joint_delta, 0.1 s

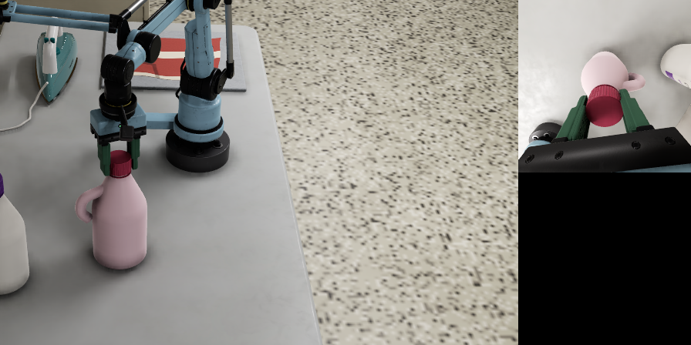R joints 26 14 91 0 90 132, 368 -179 974, -1 0 -100, 38 -92 0, 47. Camera 1756 -128 1984, -80 13 -59, 10 99 9

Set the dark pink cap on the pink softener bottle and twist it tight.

R500499500500499500515
